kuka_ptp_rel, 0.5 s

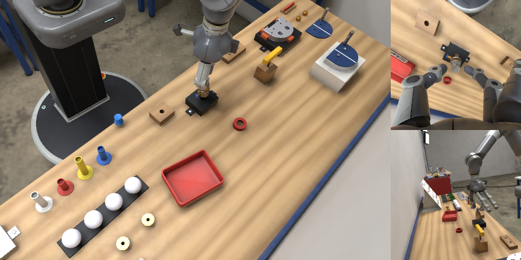R joints 7 22 33 108 -32 63 -103, 528 177 133, 0 0 -100, -49 87 0, 39, tips 0 -32 176, 30 125 157, 0 30 178, -30 124 157. Torso joints 679. Camera 904 -278 809, -33 40 -86, 66 75 9

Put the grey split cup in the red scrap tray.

PTP_REL {A1 -0.37, A2 0.91, A3 -0.32, A4 0.58, A5 -0.25, A6 -1.61, A7 1.15}
GRIP(18.9)
SET_thumb({thumb_x 0.0, thumb_y 7.3, thumb_z -0.1})
SET_middle({middle_x 0.0, middle_y -8.9, middle_z 0.0})
